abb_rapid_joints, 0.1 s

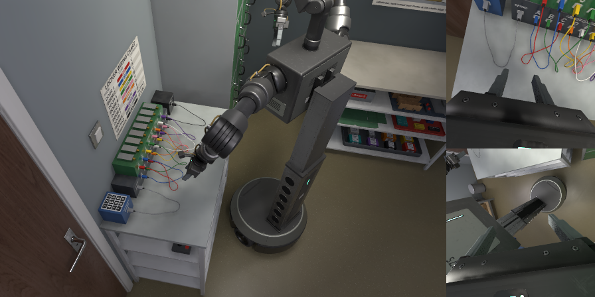R joints -38 142 51 134 -25 43 156, 317 -140 480, -34 44 -83, 59 -59 -55, 110. L joints 55 119 -125 135 4 -37 106, 154 589 193, 37 28 -88, 60 -80 0, 50. Torso joints 929. Base. Camera -506 1051 1348, 44 -46 -77, -68 -73 5
T_ROB_R: MoveAbsJ [-38.0,141.6,51.0,134.1,-25.4,43.1,155.6], vmax, fine, tool0;
T_ROB_R: g_MoveTo 110.0;
T_ROB_L: MoveAbsJ [55.4,118.7,-124.6,134.8,4.0,-36.8,105.8], vmax, fine, tool0;
T_ROB_L: g_MoveTo 49.8;
Set_torso [928.5];
Set_base [0.0,0.0,0.0];

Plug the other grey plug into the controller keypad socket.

Stop;
